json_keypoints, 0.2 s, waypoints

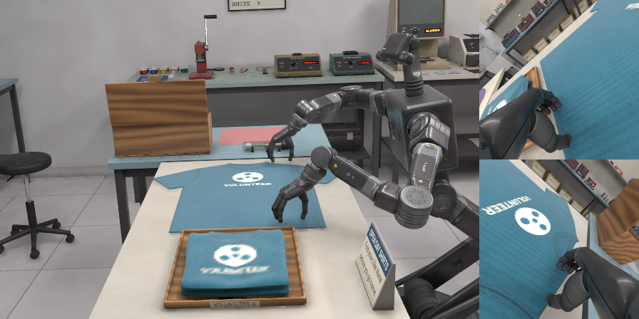R 502 -303 34, 0 0 -100, 100 0 0, 56, tips 15 12 124, 21 82 126, 4 82 125, -12 83 122, -27 85 109. L 502 310 33, 0 0 -100, -100 0 0, 56, tips 15 -12 124, 21 -82 126, 4 -83 125, -12 -83 122, -27 -85 109. Base. Camera 613 2078 783, 3 -95 -30, -100 -1 -4
{"right": {"points": [502.4, -302.9, 153.6, 464.4, -302.8, 33.6, 540.0, -302.9, 33.5], "thumb": [15.1, 11.7, 124.3], "index": [21.0, 82.2, 125.6], "middle": [4.1, 82.4, 125.4], "ring": [-12.4, 83.0, 121.7], "little": [-27.3, 84.6, 109.3]}, "left": {"points": [502.9, 309.6, 153.1, 464.5, 309.6, 33.3, 540.3, 309.6, 33.0], "thumb": [14.7, -11.7, 124.1], "index": [21.0, -82.3, 125.6], "middle": [4.1, -82.8, 125.4], "ring": [-12.4, -82.9, 121.6], "little": [-27.2, -84.5, 109.3]}, "base": [0.0, 0.0, 0.000]}

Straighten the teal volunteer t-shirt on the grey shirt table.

{"right": {"points": [502.0, -302.3, 146.8, 464.2, -302.3, 26.9, 539.6, -302.3, 26.8], "thumb": [14.6, 11.8, 124.1], "index": [21.0, 82.4, 125.6], "middle": [4.1, 82.2, 125.4], "ring": [-12.5, 83.3, 121.7], "little": [-28.0, 84.8, 109.3]}, "left": {"points": [502.6, 310.0, 145.8, 464.3, 310.0, 25.9, 539.9, 310.1, 25.6], "index": [21.0, -82.5, 125.6], "middle": [4.0, -83.3, 125.3], "ring": [-12.5, -82.5, 121.6], "little": [-27.0, -84.8, 109.3]}, "base": [0.1, 0.1, 0.000]}
